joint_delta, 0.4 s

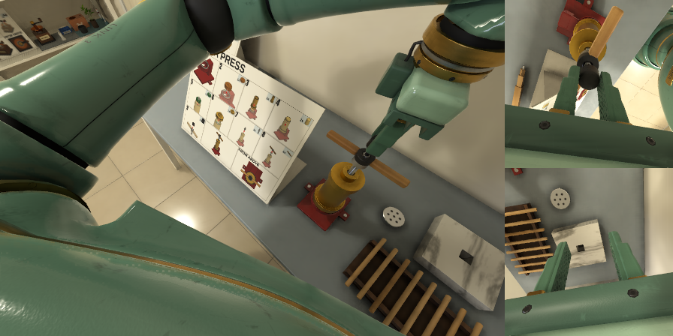R joints 120 51 -105 94 -113 112 -64, 505 -301 292, 0 0 -100, 93 -36 0, 46. L joints 100 -1 -73 93 146 -137 -131, 382 -68 311, 0 0 -100, -99 12 0, 23. Torso joints 328. Base. Camera 131 28 548, 46 21 -86, 42 -91 0

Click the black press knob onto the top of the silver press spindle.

L491502498504491501499477 B500500500
